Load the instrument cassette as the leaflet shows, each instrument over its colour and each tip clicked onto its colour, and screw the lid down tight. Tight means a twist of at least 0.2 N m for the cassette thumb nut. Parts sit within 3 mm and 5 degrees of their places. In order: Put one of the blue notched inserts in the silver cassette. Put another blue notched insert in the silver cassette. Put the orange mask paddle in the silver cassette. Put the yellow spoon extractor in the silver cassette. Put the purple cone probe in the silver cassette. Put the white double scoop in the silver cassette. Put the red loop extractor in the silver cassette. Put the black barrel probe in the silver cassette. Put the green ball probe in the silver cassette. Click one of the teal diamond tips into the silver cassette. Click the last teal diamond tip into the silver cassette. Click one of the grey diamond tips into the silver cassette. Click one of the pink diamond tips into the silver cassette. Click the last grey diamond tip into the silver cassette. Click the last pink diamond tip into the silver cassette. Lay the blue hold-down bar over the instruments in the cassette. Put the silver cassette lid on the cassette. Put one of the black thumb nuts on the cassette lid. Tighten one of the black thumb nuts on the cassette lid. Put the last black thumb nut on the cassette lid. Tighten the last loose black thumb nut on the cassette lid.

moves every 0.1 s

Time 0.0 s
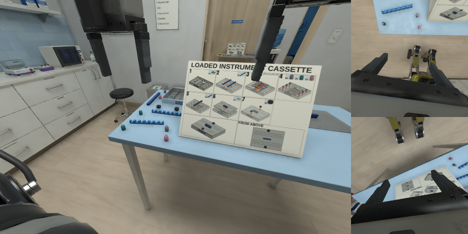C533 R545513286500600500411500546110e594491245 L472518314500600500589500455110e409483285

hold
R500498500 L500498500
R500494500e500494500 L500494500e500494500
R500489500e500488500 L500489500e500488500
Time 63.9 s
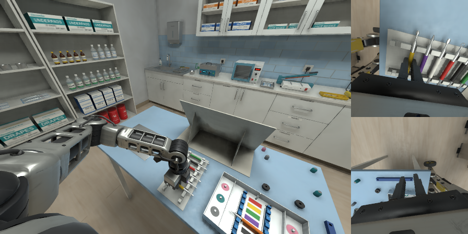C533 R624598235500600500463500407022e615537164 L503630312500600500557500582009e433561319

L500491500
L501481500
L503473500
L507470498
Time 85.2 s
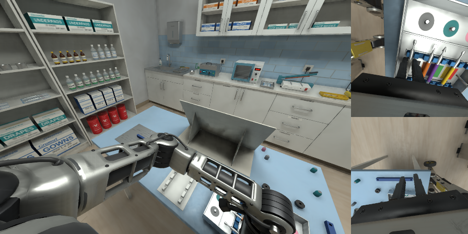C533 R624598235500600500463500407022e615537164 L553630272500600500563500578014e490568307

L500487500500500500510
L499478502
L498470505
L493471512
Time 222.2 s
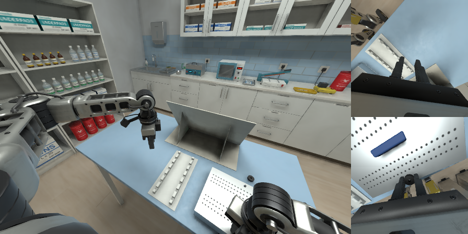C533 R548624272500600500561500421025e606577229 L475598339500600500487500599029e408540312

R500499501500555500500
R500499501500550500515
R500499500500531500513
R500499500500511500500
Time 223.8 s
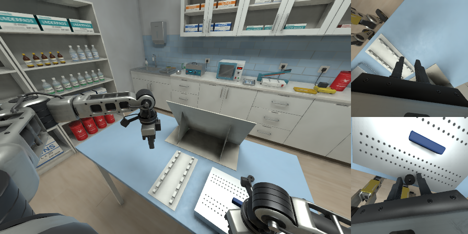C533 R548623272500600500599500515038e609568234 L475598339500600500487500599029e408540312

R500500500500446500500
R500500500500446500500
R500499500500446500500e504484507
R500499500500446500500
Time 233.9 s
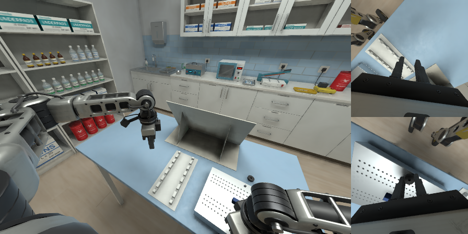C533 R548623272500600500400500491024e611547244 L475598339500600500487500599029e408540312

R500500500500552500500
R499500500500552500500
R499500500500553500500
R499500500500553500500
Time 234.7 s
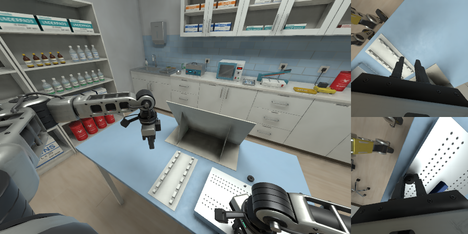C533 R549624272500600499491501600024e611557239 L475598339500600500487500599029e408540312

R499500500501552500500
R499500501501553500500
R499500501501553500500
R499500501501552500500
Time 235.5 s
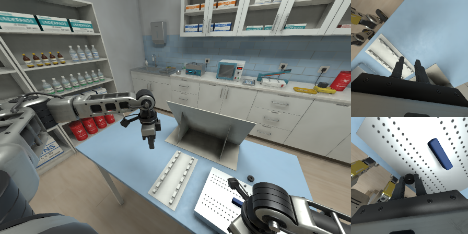C533 R548624272500600499588500548025e610566235 L475598339500600500487500599029e408540312

hold
hold
R499499501500517500500e500501500
R499499501500534500500
R499499501500540500500
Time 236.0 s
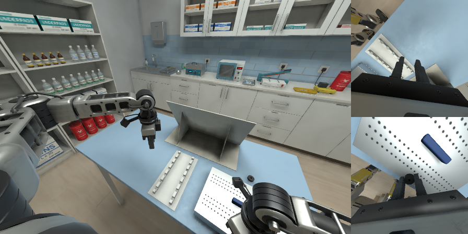C533 R548623272500600499597500526025e610567234 L475598339500600500487500599029e408540312

R499499501501541500500
R500500500500541500500
R500500500500541500490
R499500500500541500490
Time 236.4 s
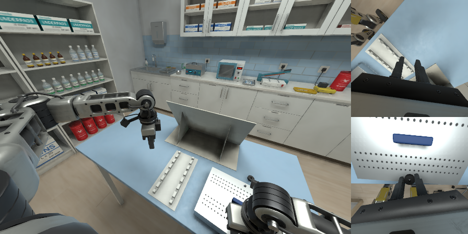C533 R548623272500600500594500466027e608571232 L475598339500600500487500599029e408540312

R499500500500540500500
R499500499500540500500
R499500500500538500500
R500500500500524500500
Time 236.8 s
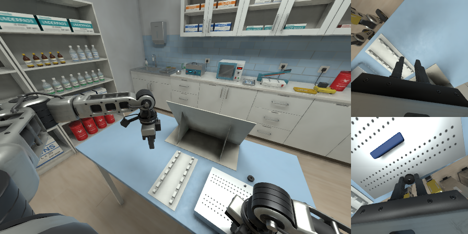C533 R548623272500600500560500420027e606576230 L475598339500600500487500599029e408540312

R500500501500509501500
hold
R500500500500501500500
hold
R500500500500501500514
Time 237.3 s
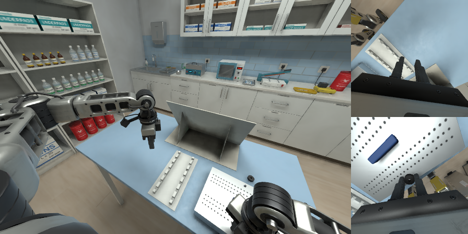C533 R548623272500600500554500416026e606577229 L475598339500600500487500599029e408540312

R500500500500501500511
hold
hold
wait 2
R500498500
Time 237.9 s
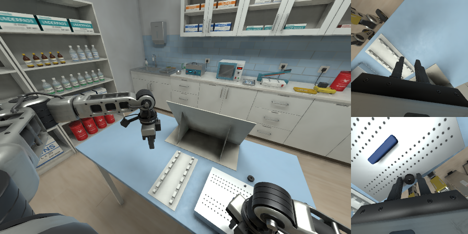C533 R548623272500600500554500416037e606577229 L475598339500600500487500599029e408540312

R500491501500499500500
R501485502500497500500
R504483505500493500500
R507484509500488500500
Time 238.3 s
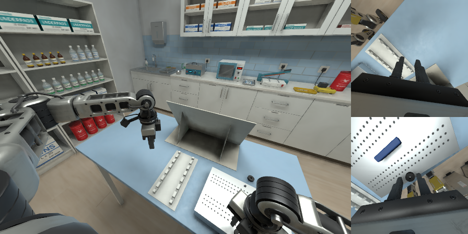C533 R549618273500600500558500419037e607574231 L475598339500600500487500599029e408540312

R511490514500482500500
R515496518500476500500
R518500522500471500500
R519500524500467500500
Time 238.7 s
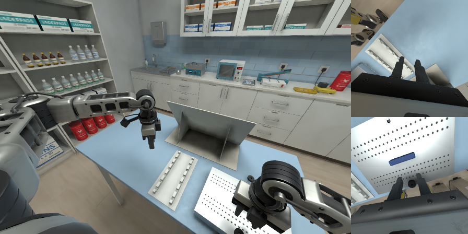C533 R555615280500600500582500443037e609569234 L475598339500600500487500599029e408540312

R519500525500466500500
R519500525500466500500
R520500525501466500500
R520500525501466500500
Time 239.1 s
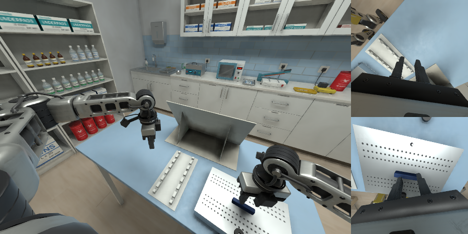C533 R564615291500600499600500491037e610564237 L475598339500600500487500599029e408540312

R520500525501466500500
R519500524500466500500
R519500525500466500500
R520500525500466500500
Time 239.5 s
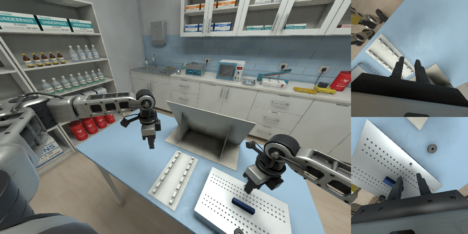C533 R572615302500600499591501540037e610559241 L475598339500600500487500599029e408540312

R520500525501466500500
R519500524501466500500
R518502523500468500500
R517505522500470500500
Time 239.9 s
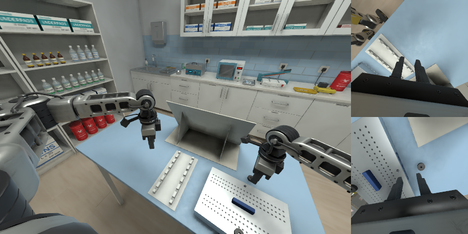C533 R581616313499600499561501579037e607556246 L475598339500600500487500599029e408540312

R514511518501475500500
R511515514501480500500
R507518509500487499500
R504517505500493499500
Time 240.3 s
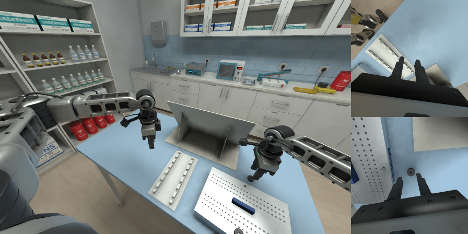C533 R586622319500600499535501594037e603557250 L475598339500600500487500599029e408540312

R501512502
R501507500
hold
hold
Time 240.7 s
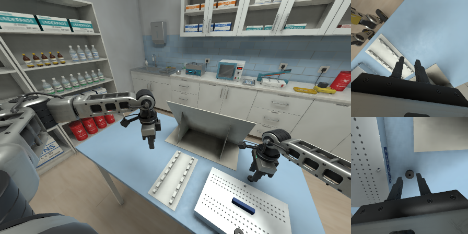C533 R586626320500600499532501595037e602558251 L475598339500600500487500599029e408540312

hold
R501506500501500500507
R502512500
R502515499
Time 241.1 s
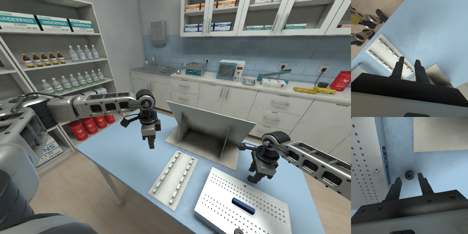C533 R587628320500600500532500595044e602559250 L475598339500600500487500599029e408540312

R500513500
R499510500
R500506500
R500504500
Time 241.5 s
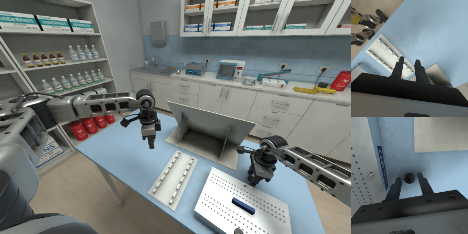C533 R587633320500600500532500595044e601561251 L475598339500600500487500599029e408540312

R500503500
hold
hold
R500500500500500500475
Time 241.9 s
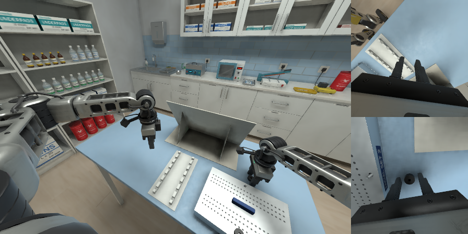C533 R587633320500600500532500595044e600562251 L475598339500600500487500599029e408540312

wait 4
R500500500500500500492
hold
hold
R500491500
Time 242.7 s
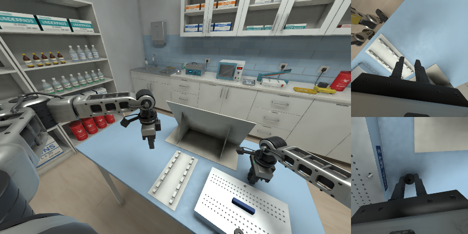C533 R587633319500600500532500595025e600562251 L475598339500600500487500599029e408540312

R500481500
R500470500500499500500
R499464499500497501500
R497465497500493500500
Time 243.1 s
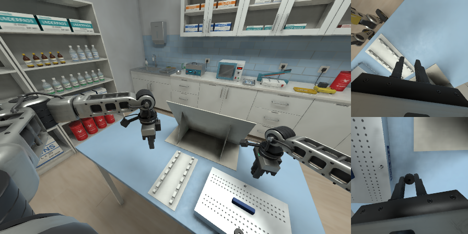C533 R586620319500600501529499596025e604557250 L475598339500600500487500599029e408540312

R495473495499488500500
R493483494499481500500
R490491493500475500500
R487497491500470500500
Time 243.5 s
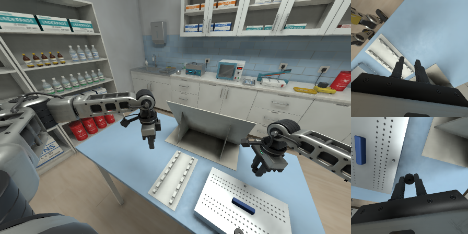C533 R582613316500600501498499600025e606553248 L475598339500600500487500599029e408540312

R487500490500467500500
R487500489500466500500
R486500489500466500500
R486501490500467500500
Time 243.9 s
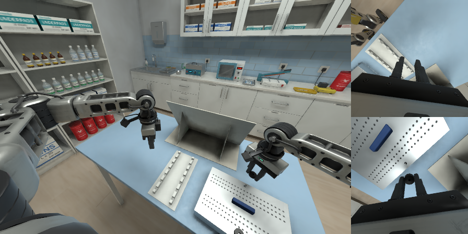C533 R576613312500600501449499586025e608552247 L475598339500600500487500599029e408540312

R488502490499469500500
R490503492500473500500
R491506493500478500500
R493509495500484500500
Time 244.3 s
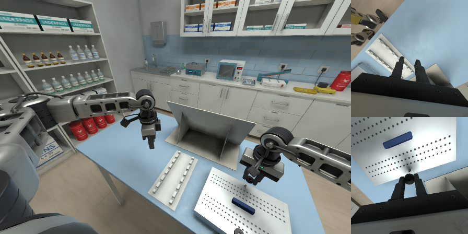C533 R572615308500600500420500561025e608552246 L475598339500600500487500599029e408540312

R495510497500489500500
R498509498500494500500
R499506499
hold
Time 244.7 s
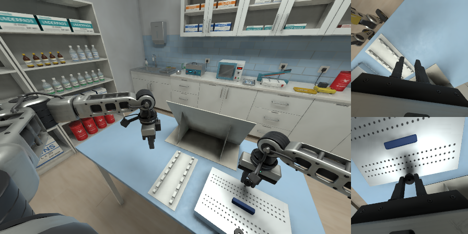C533 R571618308500600500416500554025e608554246 L475598339500600500487500599029e408540312

R500501500500500500500
hold
R500500500
R500500500
R500503500
R500507500
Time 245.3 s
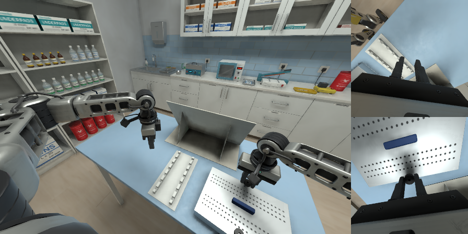C533 R571619308500600500416500554025e608554246 L475598339500600500487500599029e408540312

R500508500
R500506500
R500503500
R500503500
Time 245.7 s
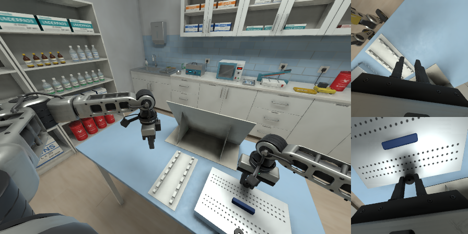C533 R571621308500600501416500554025e608555246 L475598339500600500487500599029e408540312

R500503500499500500500
hold
hold
R499502500
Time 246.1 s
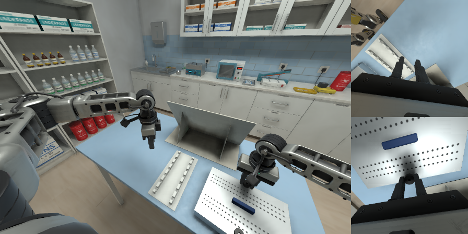C533 R571621308500600500416500554025e607555246 L475598339500600500487500599029e408540312

R498502500
R498502499
R499501498
R501501498500500500504
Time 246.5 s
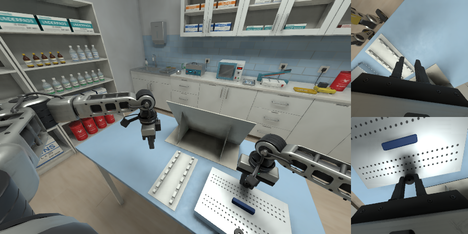C533 R571621307500600500416500554024e607555246 L475598339500600500487500599029e408540312

R502501499
R502501500
R502501501
R502501502
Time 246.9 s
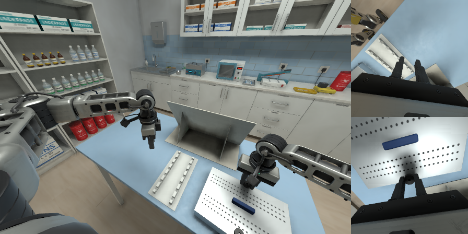C533 R572621307500600500416500554024e608555246 L475598339500600500487500599029e408540312

R501501503
R499501502
R498500501
R498500501
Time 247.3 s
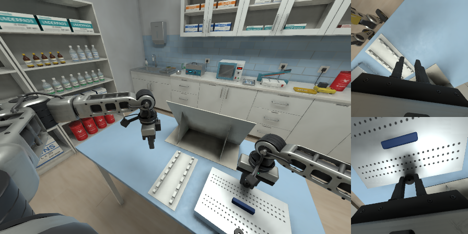C533 R571621308501600500416501554024e607555247 L475598339500600500487500599029e408540312

R497500500
hold
R497500499
R498500499
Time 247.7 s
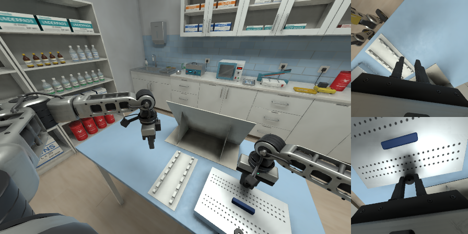C533 R571621308501600500416501554024e607555247 L475598339500600500487500599029e408540312

R499501500
hold
R499501500
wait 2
R499503500
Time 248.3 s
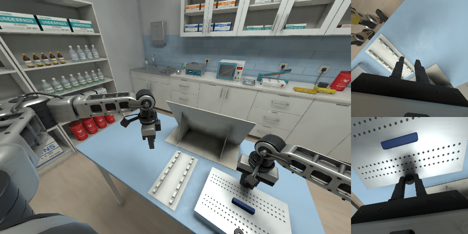C533 R571622308501600500416501554024e607555246 L475598339500600500487500599029e408540312

R499505500500503501500
R499505500500522501500
R499502500500542500500
R499502500500552500500
